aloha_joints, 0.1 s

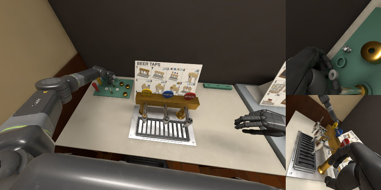R joints 105 114 -110 112 143 -71 -84, 252 -387 222, 14 38 -91, 31 86 40, 26, tips 15 26 124, 24 67 126, 7 68 126, -10 40 66, -21 39 60. L joints 71 35 -95 44 82 -29 2, 660 356 5, 2 12 -99, -98 20 0, 15, tips 17 -26 106, 18 -67 108, 6 -44 74, -10 -40 66, -21 -39 59. Torso joints 319. Base. Head 7 52. Camera 77 8 622, 60 7 -80, 12 -99 0
[1.243, 0.610, -1.666, 0.762, 1.434, -0.510, 0.027, 0.15, 0.017, -0.026, 0.106, 0.018, -0.067, 0.108, 0.006, -0.044, 0.074, -0.010, -0.040, 0.066, -0.021, -0.039, 0.059, 1.840, 1.991, -1.919, 1.952, 2.491, -1.244, -1.471, 0.27, 0.015, 0.026, 0.124, 0.024, 0.067, 0.126, 0.007, 0.068, 0.126, -0.010, 0.040, 0.066, -0.021, 0.039, 0.060, 0.319, 0.000, 0.000, 0.000, 0.119, 0.902]

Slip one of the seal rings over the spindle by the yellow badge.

[1.242, 0.609, -1.666, 0.760, 1.435, -0.511, 0.026, 0.12, 0.017, -0.027, 0.106, 0.018, -0.062, 0.108, 0.006, -0.043, 0.074, -0.010, -0.040, 0.066, -0.021, -0.039, 0.059, 1.840, 1.991, -1.918, 1.952, 2.491, -1.244, -1.470, 0.27, 0.015, 0.025, 0.124, 0.024, 0.066, 0.126, 0.007, 0.068, 0.126, -0.010, 0.040, 0.066, -0.021, 0.039, 0.060, 0.319, 0.000, 0.000, 0.000, 0.116, 0.902]
